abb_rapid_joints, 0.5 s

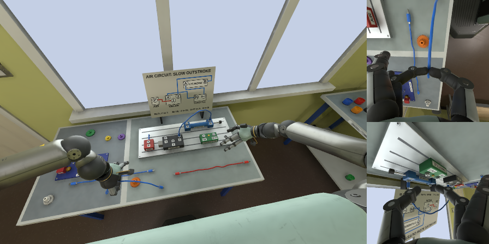R joints 32 66 -66 81 -22 20 -44, 554 -358 126, 48 57 -67, -77 64 0, 29, tips 0 -24 144, 23 103 129, 0 23 146, -23 100 131. L joints 59 55 -88 124 -76 -33 148, 375 230 167, 11 -1 -99, -99 10 -11, 0, tips 0 11 129, 23 -82 143, 0 -7 131, -23 -82 143. Torso joints 925. Base. Camera 129 -15 845, 61 -11 -79, -18 -98 0
T_ROB_R: MoveAbsJ [32.0,66.4,-66.3,80.9,-21.6,19.7,-43.6], vmax, fine, tool0;
T_ROB_R: g_MoveTo 28.8;
T_ROB_R: Set_thumb [0.0,-23.6,144.5];
T_ROB_R: Set_index [23.0,102.6,129.3];
T_ROB_R: Set_middle [0.0,22.9,146.1];
T_ROB_R: Set_ring [-23.0,100.4,131.1];
T_ROB_L: MoveAbsJ [58.8,55.4,-87.5,124.4,-76.0,-32.9,148.2], vmax, fine, tool0;
T_ROB_L: g_MoveTo 0.3;
T_ROB_L: Set_thumb [0.0,11.4,129.2];
T_ROB_L: Set_index [23.0,-82.0,143.1];
T_ROB_L: Set_middle [0.0,-6.6,131.4];
T_ROB_L: Set_ring [-23.0,-81.9,143.3];
Set_torso [925.4];
Set_base [0.0,0.0,0.0];

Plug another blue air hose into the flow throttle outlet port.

T_ROB_R: MoveAbsJ [31.9,66.3,-66.3,80.8,-21.6,19.8,-43.6], vmax, fine, tool0;
T_ROB_R: g_MoveTo 29.1;
T_ROB_R: Set_thumb [0.0,-23.7,144.4];
T_ROB_R: Set_index [23.0,102.0,129.3];
T_ROB_R: Set_middle [0.0,23.1,145.9];
T_ROB_R: Set_ring [-23.0,103.8,127.8];
T_ROB_L: MoveAbsJ [71.7,53.6,-96.7,128.9,-74.6,-30.2,150.1], vmax, fine, tool0;
T_ROB_L: g_MoveTo 0.0;
T_ROB_L: Set_thumb [0.0,8.0,127.1];
T_ROB_L: Set_index [23.0,-81.9,143.1];
T_ROB_L: Set_middle [0.0,-0.1,127.4];
T_ROB_L: Set_ring [-23.0,-81.6,143.5];
Set_base [-0.1,0.1,0.0];
